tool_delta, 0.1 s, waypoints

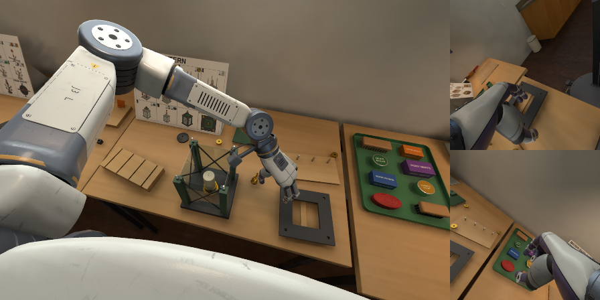R 482 348 187, 0 100 0, 26 0 97, 22, tips 15 21 124, 15 73 125, 6 43 74, -10 40 66, -21 40 59. L 145 545 239, 2 100 -3, -75 3 66, 66, tips 15 -6 124, 24 -87 125, 6 -87 125, -10 -40 66, -21 -39 60. Base. Head 14 55. Camera 1455, 0 82 57, 100 0 0

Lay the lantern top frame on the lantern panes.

R501501499500500500499t500500500i500500500m500501500r500500499l500500500 L483459550498498465499t500500500i500500500m500500500r500500499l501500500 B500500501 E503499
